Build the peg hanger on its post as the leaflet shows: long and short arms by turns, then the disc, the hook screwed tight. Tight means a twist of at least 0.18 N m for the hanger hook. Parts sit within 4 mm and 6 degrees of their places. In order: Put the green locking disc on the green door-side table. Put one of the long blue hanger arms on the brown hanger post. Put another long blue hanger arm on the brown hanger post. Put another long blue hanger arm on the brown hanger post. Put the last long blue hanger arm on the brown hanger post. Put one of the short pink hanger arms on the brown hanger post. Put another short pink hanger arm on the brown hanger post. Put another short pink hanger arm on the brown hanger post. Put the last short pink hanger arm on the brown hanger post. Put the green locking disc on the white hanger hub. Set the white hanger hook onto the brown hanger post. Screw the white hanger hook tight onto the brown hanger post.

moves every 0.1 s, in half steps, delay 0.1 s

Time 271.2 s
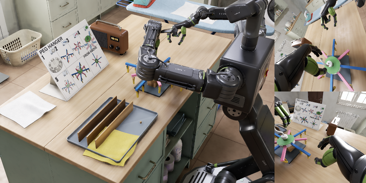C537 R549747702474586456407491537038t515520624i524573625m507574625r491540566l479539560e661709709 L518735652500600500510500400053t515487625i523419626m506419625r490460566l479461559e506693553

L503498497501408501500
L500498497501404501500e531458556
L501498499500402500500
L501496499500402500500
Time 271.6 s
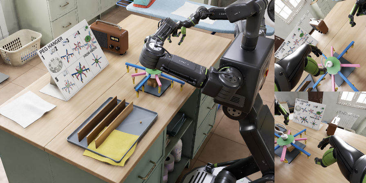C537 R549747701474586457407491537038t515520624i524573625m507574625r491540566l479539560e661709709 L518735652500600500571500430053t515487625i523419626m506419625r490460566l479461559e511683561

L502496496500404500500e546482581
L502498496500404500500
L502498496500410500500
L503498497497422500500t500497500i500503500m500503500e533530567
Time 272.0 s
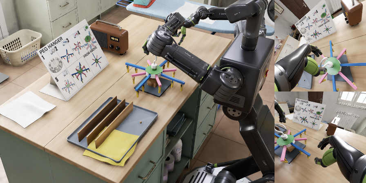C537 R549747702474586456407491537038t515520624i524573625m507574625r491540566l479539560e661709709 L518735652499600501600501494053t515487625i523419626m506419625r490460566l479461559e519679577

L503500497497444500500t500488500i500512500m500512500
L502500496500464500500i500512500
L500498494500482500500t500498500i500501500m500501500
Lt500493498i500503499m500503499r500500499l500500499
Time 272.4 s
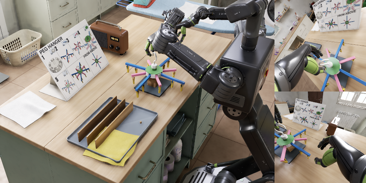C537 R549747702474586456407491537038t515520624i524573625m507574625r491540566l479539560e661709709 L518735653499600500593501538034t515478625i523429626m506429625r490460566l479461559e524684587

Lt500500499m500501500r500501500l500500501
L502498496500500500500t500493499i500507499m500505499r500500499l500500499
Lt500498501i500504501m500504501r500500501l500500501
Li500503501m500504501
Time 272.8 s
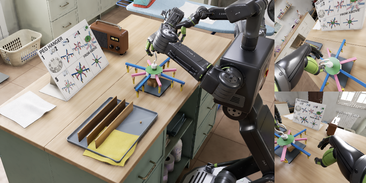C537 R549747701474586457407491537038t515520624i524573625m507574625r491540566l479539560e661709709 L518735652499600500592501540029t515475624i523432625m506431625r490460566l479461559e525684587

Lt500498501i500504501m500504501
Lt500496500i500506500m500506500
Lt500495500i500507500m500506500
Lt499495500i500507500m500506500
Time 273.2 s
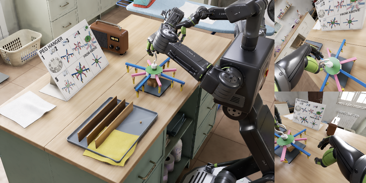C537 R549747702474586456407491537038t515520624i524573625m507574625r491540566l479539560e661709709 L518735652499600500592501540020t516471625i523437626m506436626r490460566l479461560e525684587

Lt499495500i500507500m500506500
Lt500495500i500507500m500506500
Lt500495500i500506499m500506499
Lt500495500i500502499m500506499
